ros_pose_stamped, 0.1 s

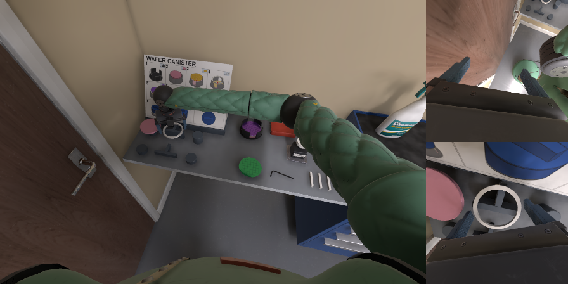R 760 178 907, 7 1 -100, 21 -98 0, 110. L -9 456 1542, 47 19 -86, 0 -98 -22, 110. Base. Head -2 52. Camera 137 0 1593, 62 -2 -79, -3 -100 0
right_pose: {position: {x: 0.7604, y: 0.1777, z: 0.9073}, orientation: {x: -0.994, y: -0.105, z: -0.035, w: 0.003}}
right_gripper: {position: 0.1100}
left_pose: {position: {x: -0.0091, y: 0.4558, z: 1.5421}, orientation: {x: -0.965, y: 0.028, z: -0.238, w: 0.105}}
left_gripper: {position: 0.1100}
base: {forward: 0.0000, left: 0.0000, turn_left: 0.000}
head: {pan: -0.030, tilt: 0.900}

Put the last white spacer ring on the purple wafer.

right_pose: {position: {x: 0.7604, y: 0.1777, z: 0.9072}, orientation: {x: -0.994, y: -0.105, z: -0.035, w: 0.003}}
right_gripper: {position: 0.0960}
left_pose: {position: {x: -0.0088, y: 0.4559, z: 1.5420}, orientation: {x: -0.965, y: 0.028, z: -0.238, w: 0.105}}
base: {forward: 0.0000, left: 0.0001, turn_left: 0.000}
